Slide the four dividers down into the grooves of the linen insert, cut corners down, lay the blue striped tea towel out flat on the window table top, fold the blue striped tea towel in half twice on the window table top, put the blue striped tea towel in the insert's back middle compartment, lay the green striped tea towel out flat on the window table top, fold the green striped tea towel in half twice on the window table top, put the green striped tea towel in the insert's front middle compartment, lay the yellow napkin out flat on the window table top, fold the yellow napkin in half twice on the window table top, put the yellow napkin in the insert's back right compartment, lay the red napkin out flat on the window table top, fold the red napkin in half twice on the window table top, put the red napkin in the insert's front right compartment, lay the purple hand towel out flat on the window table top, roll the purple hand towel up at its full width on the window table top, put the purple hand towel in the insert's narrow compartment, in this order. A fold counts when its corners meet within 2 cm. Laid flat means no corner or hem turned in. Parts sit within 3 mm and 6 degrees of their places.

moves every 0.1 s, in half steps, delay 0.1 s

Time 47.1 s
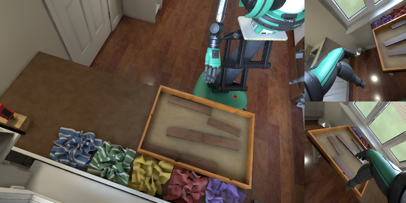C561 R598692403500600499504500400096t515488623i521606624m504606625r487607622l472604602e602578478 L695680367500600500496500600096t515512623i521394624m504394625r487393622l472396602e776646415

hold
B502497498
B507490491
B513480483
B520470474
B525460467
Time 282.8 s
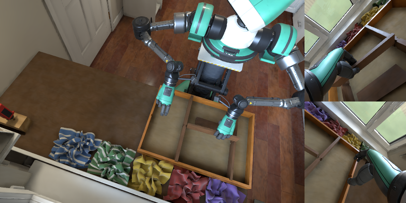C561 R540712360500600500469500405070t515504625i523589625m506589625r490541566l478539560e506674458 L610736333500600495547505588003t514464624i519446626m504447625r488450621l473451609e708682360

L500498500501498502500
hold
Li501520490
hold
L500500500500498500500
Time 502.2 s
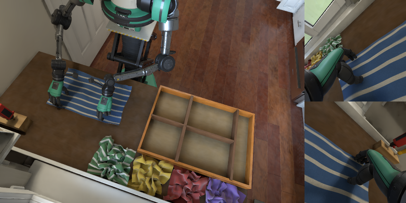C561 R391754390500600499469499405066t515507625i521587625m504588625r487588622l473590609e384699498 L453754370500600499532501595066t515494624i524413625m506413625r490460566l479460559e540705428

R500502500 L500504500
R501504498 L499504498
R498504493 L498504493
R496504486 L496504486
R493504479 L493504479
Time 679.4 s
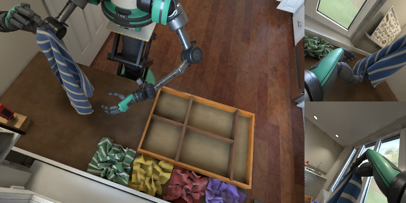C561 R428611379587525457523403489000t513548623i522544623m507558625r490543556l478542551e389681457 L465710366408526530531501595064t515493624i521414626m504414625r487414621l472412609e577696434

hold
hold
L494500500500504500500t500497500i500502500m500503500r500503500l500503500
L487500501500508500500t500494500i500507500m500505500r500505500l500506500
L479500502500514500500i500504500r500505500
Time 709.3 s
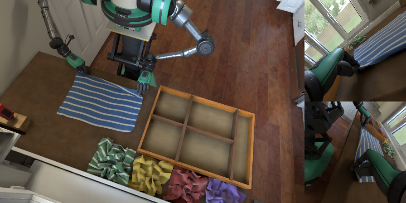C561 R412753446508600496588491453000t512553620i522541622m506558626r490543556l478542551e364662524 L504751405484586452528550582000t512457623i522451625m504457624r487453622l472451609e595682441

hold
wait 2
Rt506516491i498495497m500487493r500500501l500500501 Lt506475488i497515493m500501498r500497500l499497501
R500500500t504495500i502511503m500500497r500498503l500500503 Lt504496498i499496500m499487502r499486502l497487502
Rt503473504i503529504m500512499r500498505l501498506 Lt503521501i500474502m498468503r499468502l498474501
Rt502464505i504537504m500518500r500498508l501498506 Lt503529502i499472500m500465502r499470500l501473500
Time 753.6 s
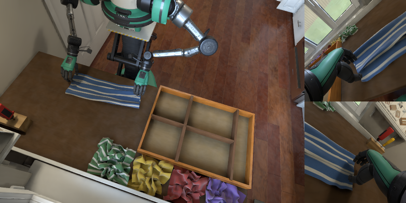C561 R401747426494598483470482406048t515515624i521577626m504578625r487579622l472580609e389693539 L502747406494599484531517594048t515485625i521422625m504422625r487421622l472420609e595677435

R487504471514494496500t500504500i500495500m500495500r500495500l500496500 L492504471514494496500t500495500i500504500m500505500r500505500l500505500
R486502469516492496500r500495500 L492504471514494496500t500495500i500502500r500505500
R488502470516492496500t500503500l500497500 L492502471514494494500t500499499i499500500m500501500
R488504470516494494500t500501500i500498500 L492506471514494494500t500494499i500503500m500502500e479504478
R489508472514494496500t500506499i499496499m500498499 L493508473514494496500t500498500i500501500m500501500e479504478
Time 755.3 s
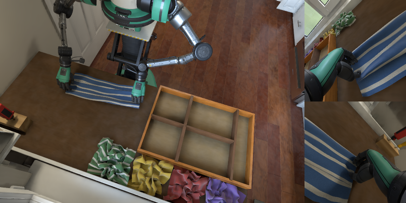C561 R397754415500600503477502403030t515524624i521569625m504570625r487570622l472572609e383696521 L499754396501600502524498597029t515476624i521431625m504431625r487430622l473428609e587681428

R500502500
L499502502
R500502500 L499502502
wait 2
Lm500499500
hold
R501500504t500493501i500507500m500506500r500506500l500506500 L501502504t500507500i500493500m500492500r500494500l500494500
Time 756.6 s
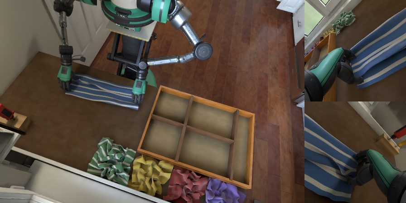C561 R398755419501600501477501403080t515497624i521596624m504589625r487590622l472592608e383695524 L500755400500600501524499597081t515502624i521407626m504404624r487412622l472409609e588681430

R503502518t500495500i500505501m500525497r500514499l500509496 L506502516t500507500m501477496r500484499l499487494
R503502518498500499500i500496502m500517497l499507496 L506502516498500499500i500497500m500499502r500492499
R503500518i500497502m500507499 L503500518i500498500m499510504r500497500
R503500518m500493502r500501500 L503502518i500499500m499512504
R502502513499500502500m500489503 L502502513499500502500m500507502
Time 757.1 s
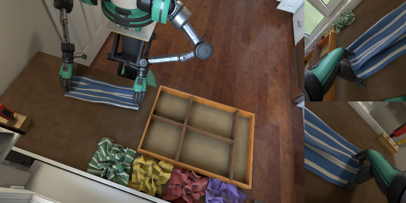C561 R399756424501600500477500403096t515488623i521606624m504616623r487607621l472604602e383692529 L501755405500600500524500597096t515512623i521395624m504390624r487393622l472396602e589682432

R503502505m500490502 L502504507m500505501
R502502501m500495501 Lm500505501
Rm500496501 Lm500505501
Ri501500500m500496501 Lm500505501
Lm500506501
Rm500496501
Lm500506501
Rm500496502
hold
Rm501496501
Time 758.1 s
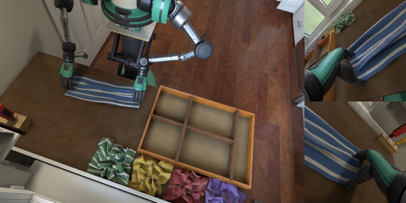C561 R399756424499600498477498403096t515488623i521606624m504607625r487607621l472604602e383692530 L501755405500600498523502597096t515512623i521394624m504394625r487393622l472396602e590682432

hold
Lm500504502
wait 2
Lm501504501
R500492500 L499496502
R500474500m500497501 L499478502502500499500
R500466500m499499500 L498470499
Rm499502499 Lm500498499
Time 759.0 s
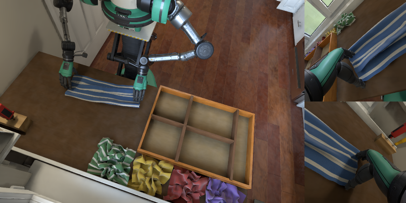C561 R399752424499600499477499403096t515488623i521606624m505603626r487607621l472604602e382691530 L501752406500600499523501597096t515512623i521394624m505397626r487393622l472396602e590681432

R500494500m500503499 L500494500m499497499
Lm499497499
hold
Lm500499500
R501500498t500505501i500490501m500494500r500494500l501497502 Lt500489502i500505501m500505500r500505500l501504502
R499500496t500510501i500485501m500488500r500488500l501492504 L499498498t500484502i500511501m500511500r500511500l501508504
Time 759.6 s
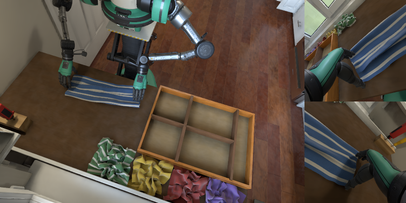C561 R399751424500600499477499403096t515488623i521605624m504606625r487606621l472604602e381690530 L501751405500600499523501597096t515512623i521395624m504394625r487394622l472396602e590680432

R498500493t500512501i500486501m500488500r500488500l501492504 L499498496t500485501i500513501m500512500r500511500l500508504
R496500493t500513500i500488500m500488500r500488500l500494503 L500498494t500489500i500511500m500512500r500511499l500506503
R496500491t500512500i500488500m500488500r500488500l500494503 L500500494t500490500i500511500m500512500r500511500l500507503
R497500489t500512500i500489500m500488500r500488500l500490503 L498498491t500488500i500511500m500512500r500512500l500509502
R498498487t500512500i500488500m500488500r500488500l500490502 L496498491t500488500i500511500m500512500r500512500l500511502
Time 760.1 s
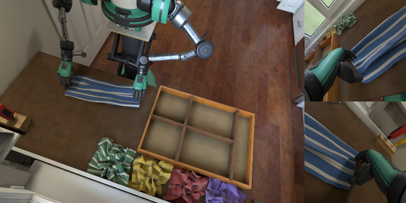C561 R398751422500600499477499403061t515508624i521582625m504586625r487586621l472593608e381691528 L501751404500600499523501597060t515490625i521415626m504414625r487412622l472408608e590680431

R498498487t500511500i500489500m500488500r500488500l500489500 L496498491t500490500i500511500m500512500r500512500l500512500
R496498486t500509500i500494500m500489500r500490500l500489500 L498498491t500495500m500508500l500509500
R496500486t500508500i500497500m500495500r500495500l500489500 L498498491t500496499i500504499m500502499r500507500l500509500
R494500484t500503500m500497500r500497500l500495500 L498498491t500500499i500503500m500502500r500502500l500501500
R496500484t500499500m500499500l500497500 L496498491t500500499i500501500m500501500r500503500l500504500
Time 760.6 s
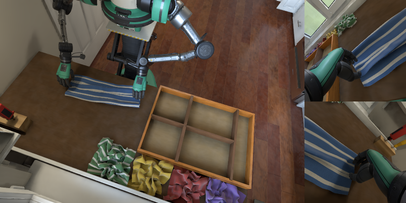C561 R398751418500600499477499403032t515523625i521570626m504571625r487571622l472574609e382693525 L500750402500600499523501597035t515478624i521428625m504427625r487428622l472425609e590680431

R496500486t500503499i500497499m500498499 L496498491t501493499i500504500m500503500
R496498486t500502500i499500500m500499500 L498498491t500500501i500502500m500502500l500501500
R496498486t500504500i500498500l500499500 L498498491t500500501i500502500m500501500l500501500
R496498486t500507499i500497500m500498500 L498498491t500492499i500506499m500504500
R495500488t500499500i500501500m500501500 L498498493t500497500i500502500m500501500
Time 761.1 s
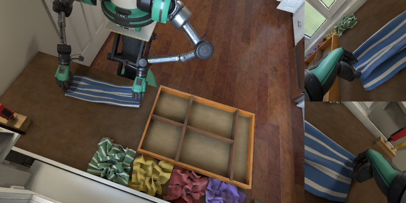C561 R396751415500600499477499403028t515526624i521568625m504569625r487570621l472572609e382695522 L500750399500600499523501597031t515476624i521431625m504430625r487430622l472427609e589680430

R494498490m500501500 L498498493t500501500i500498500
R496498493
R497500495 L499500496
R499500496
hold
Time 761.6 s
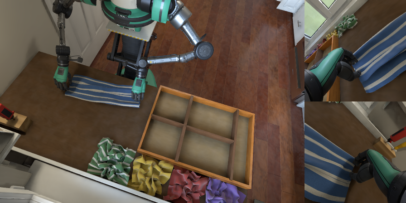C561 R395751412500600499477499403030t515524624i521569625m504569625r487570621l472572609e382695520 L499750398500600499523501597030t515475624i521431625m504431625r487430622l472428609e589680430

hold
hold
R502508501 L500508500
R501516502 L499518502
R501520502 L499522502
R499518502 L498520501
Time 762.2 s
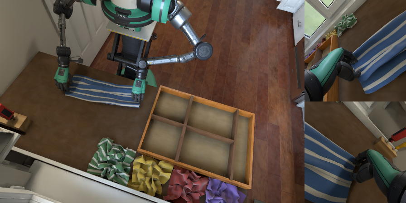C561 R395753412500600499477499403030t515524624i521569625m504569625r487570621l472572609e383696520 L499752398500600499523501597030t515475624i521430625m504431625r487430622l472428609e588681430

R500512500 L498514501
L499504502
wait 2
L500500500
R500502500 L500502500t500501500
R500504500 L500504500
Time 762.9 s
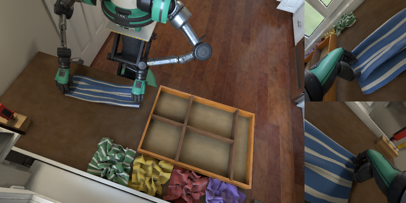C561 R396755412500600499477499403030t515524624i521569625m504569625r487570621l472572609e384697520 L499754398500600499523501597030t515475624i521430625m504431625r487430622l472428609e588682430

R502504501 L500504500
R502504501 L500504500
Lt500501501
R500504500 L500504500
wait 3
R502506507498500501500t501494500i500506500m500506500r500506500l500506500 L502506507498500501500t501508500i500495500m500495500r500495500l500495500
R503508518t501486500i500511500m500512500r500512500l501510500 L505508520496500501500t501515500i500489500m500489500r500489500l500489500
R505508526498500501500t501478500i500516500m500516500r500516500l500516500 L506508529496500501500t501524499i500485500m500485500r500485500l501485500
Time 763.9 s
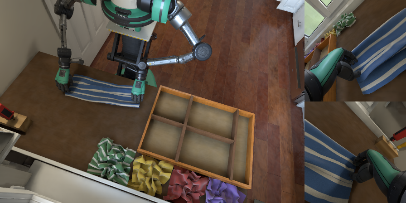C561 R396755413499600499477499403032t515524624i521571625m504571625r487571622l472573609e384697520 L499754398500600499524501597031t515475624i521429625m504429625r487429622l472427609e588683430

R507506527t501470499i500517500m500517500r500515500l501513499 L506506529t501531498i500484500m500483500r500484500l501485498
R506508524498500499500t501465497i500521499m500517500r500516500l500512497 L507506525t502534496i500484500m500483500r500484500l500487496
R506508524498500499500t500464494i500524499m500519500r500517500l500513495 L506508523498500499500t502532494i500483500m500483500r500484500l500488495
R504508522t500473492i500520497m500515500r500515500l500510496 L505504520t502524492m500485500r500487500l499488494
R503504519498500501500t500486493i500507499m500508500l500507496 L505502520498500501500t501514493i500494499r500492499
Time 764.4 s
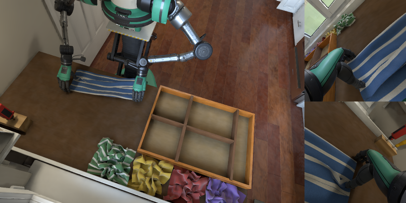C561 R397755418499600497477497403096t516486622i521600625m504598626r487598622l473595607e384695526 L500755404499600497524503597096t516516621i521402626m504403625r487403622l472403606e589683433

R502502515t500494496i500500501l499505497 L504502514t499505497i500496499r500495499l500497498
R502502507t499504501i500497501l499504498 Lt500489505i500497499l500499500
R502502501t499513507 L499502502t500485508
R501504498t499513507 L500504500t501486507
R500504500t500513506 L501506498t499488505
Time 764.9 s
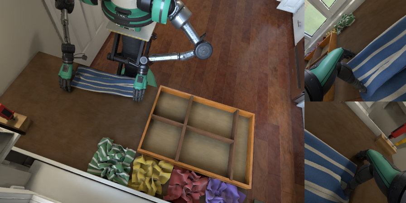C561 R398756421499600496477496403096t515477618i521606624m504606626r487607622l472605602e384694529 L501755407499600496524504597096t516522619i521394624m504394625r487393621l472395602e590683434

Rt500513505 Lt498487505
Rt500514505 Lt498486505
Rt501515505 Lt498485505
Rt501515505 L501506496t499485505
Rt501516505 Lt500485505
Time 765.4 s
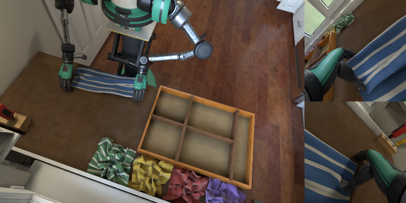C561 R398756422499600497477497403096t514482621i521606624m504606626r487607622l472604602e384694528 L501755408499600497524503597096t515517621i521394624m504394625r487393621l472396602e590683434

R499508498t501516505 Lt500485504
Lt501485504
Rt502514504 Lt501485504
Rt502514504
hold
Lt502487503
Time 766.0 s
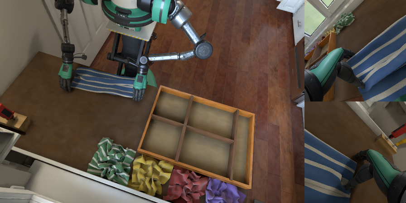C561 R398755422499600498477497403096t514487623i521606624m504606626r487607622l472604602e383694528 L501755408499600498524502597096t514512623i521394624m504394625r487393621l472396602e590683434

R499504498t502514503 L502504494496502499500
R499488498498500499500 L501490496496506499500
R499476498 L501476496496510499500t502489503
R499466498500500500500t501504501 L499464498499512498500t502495502
R500470500t500491498 L498466499501510498500t500507499
R500482500t499488498 Lt499511497
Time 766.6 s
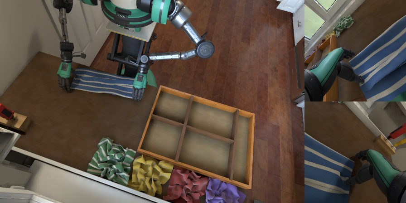C561 R398751421499600498477498403091t516501626i521606624m504606626r487607622l472604602e382692528 L501751407500600497530502596091t516501626i521394624m504394625r487393621l472396602e591680433

Rt499490498 L500496500
Rt499495499 Lt499505498
hold
Lt500501500
R500500500500498500500t500504501i500490501m500495499r500495500l500497502 L500500500500502500500t500492502i500505502m500505500r500506500l500503502
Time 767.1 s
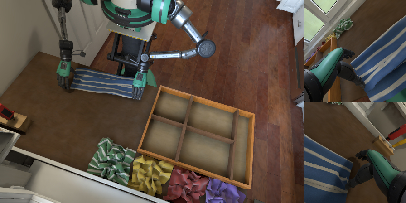C561 R398749421499600498477498403096t515488623i521606624m504606626r487607622l472604602e381691528 L501748407501600498532502595096t515512623i521394624m504394625r487393621l472396602e592679433

R500500500502496501500t500510501i500485501m500489499r500490500l500492504 L500500500500506500500t500486501i500510501m500510500r500512500l501508504
R502500501502494501500t500512501i500486501m500488500r500489500l501491504 L499498498500510500500t500487501i500512501m500512500r500513500l501509504
R504500499500494500500t500512500i500487500m500487500r500489500l501492504 L497498497502514501500i500511500m500512500r500513500l500508504
R506500500501492498500t500511500i500487500m500487500r500489500l500494503 L497498497502518501500i500511500m500512500r500513500l500506503
R506500500502490499500t500512500i500488500m500488500r500489500l500491502 L497500497502520501500t500497498i500511500m500512500r500513500l500510502
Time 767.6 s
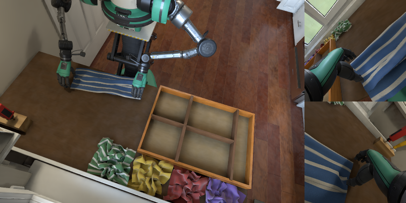C561 R398749421499600498481498402074t515501625i521588625m504592625r487594622l473595607e380690528 L500748407500600498538502593074t515496626i521408626m504407625r487409621l472405607e593678433

R505500497502488501500t500512500i500488500m500488500r500489500l500487501 L495500496502522501500t500492500i500510500m500512500r500512500l500510501
R505500497502488501500t500511500i500488500m500488500r500488500l500489500 L495500496502524501500t500489500i500511500m500512500r500512500l500512500
R505500497502488501500t500510500i500488500m500488500r500488500l500493499 L495500496500524500500t500489500i500512500m500512500r500512500l500511500
R504500499502488499500t500509500i500488500m500489500r500487500l500492499 L495500496500524500500t500490500i500513500m500512500r500512500l500512500
R507500498501488498500t500510500i500495500m500488500r500487500l500489500 L494500498502524499500t500490500i500514500m500512500r500512500l500512500
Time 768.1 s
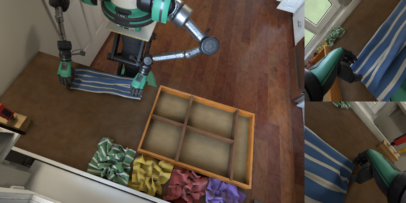C561 R400749421499600500491500400036t515519625i521567625m504572625r487575622l473579609e378688526 L499748406500600499556501583044t515486625i521426626m504427626r487429621l472423609e595674432

R505500497500488500500t500511500i500495500m500490500r500488500l500488500 L495500496502524499500t500489500i500507500m500511500r500505500l500512500
R504500499502490501500t500511500m500495500r500494499l500489500 L495500496502522501500t500488500i500507500m500506500r500504500l500505500
R504500499502490501500t500504500m500497500r500497499l500495500 L497500497502518501500i500503499m500501499l500505500
R506500500500492500500m500499500l500497500 L496500499502514501500t501495498i500506498m500503499
R504500499501494498500t500504498i500497499m500498499 L498500499502510501500t500498500i500501500m500501500l500502500
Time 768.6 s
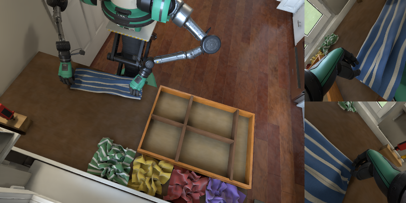C561 R401749420499600502500502400011t515533625i521559626m504559625r487560621l472562609e376687524 L498748406501600500571499570014t515469625i521441626m504441625r487440622l472437609e595671431

Rt500502500i500499500m499500500 L498500499500508500500t500497499i499500500m500499500
R500498500t500504499i500498499m500499500 Lt501490498i500503499m500500499
Rt500506498i500497499m500499500 Lt500499500i500499500m500501500
Rt500499500i500501500m500500501 Lt500499500i500501500m500501500
R500500500t500497501m500501500 Lt500495498i500503499m500502499
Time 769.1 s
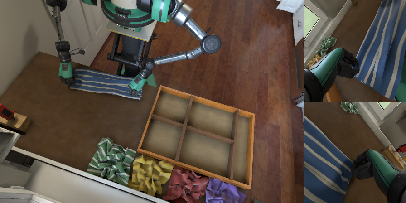C561 R402749420500600502503502400003t515539623i521555624m504557625r487559621l472561609e376686524 L497749405501600501575499566005t516463623i521443625m504442625r487441622l472439609e595671431

R500506500 L500504500t501489496i500506498m500503499
R500516500t500499501 L500516500t500503501i500498501m500499501
R498526499 L499526498t500502501i500499501m500499501
R498530499499500502500 L501530498t499507503i500496501m500498501
R500524500 L502526501
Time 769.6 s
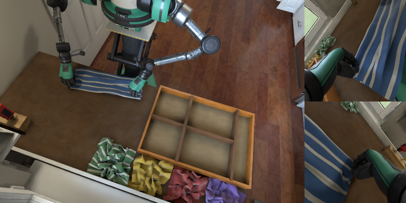C561 R401752420500600502503502400008t515535625i521558625m504559625r487559621l472561609e376687524 L497751405501600501575499566003t516461623i521444625m504443625r487441622l472439609e595672431

R500512500
L500504500
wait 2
Rm500500501
R500504500i501501501
hold
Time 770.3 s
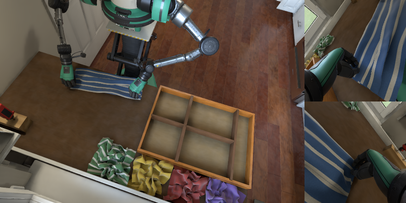C561 R401755420499600501503501400007t515535624i521557625m504558625r487559621l472561609e378689524 L497755405501600501575499566007t515465624i521442625m504442625r487441622l472439609e594674431

Lt500501500
Rt500500499 Li500499501
Ri500502500
hold
Lm500499500
Rm500501500
R501504504t500499500r500499500l500498500 L501504502
R502504509t500504500i500499500m500499500r500493500l500494500 L501504504
R504504514t501508498i499496499m500497499l500494500 L502504507i501498500
R507504521t501509497i499495498 L505504512t501500500
R507504527t501505498i500497499m500497499r500498500l500498500 L506504516
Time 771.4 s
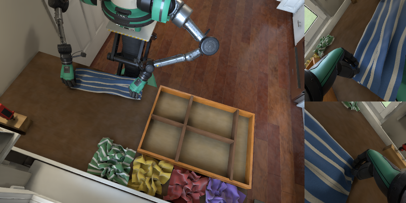C561 R402755421499600501503501400004t515538623i521557625m504557625r487554621l472556609e378688525 L497755406501600500575499566008t515465624i521442625m504441625r487441622l472439609e594674431

R508502531t500500501i500499500m500499500 L507502519t501501500m500501500
R510502532t500498501 L507504521
R509504534t500498501i500500501 L507504521
R511504534t499497501m500500501r500499500l501499500 L509504521i500499500
R509504534i500501500 L509504519t499502500
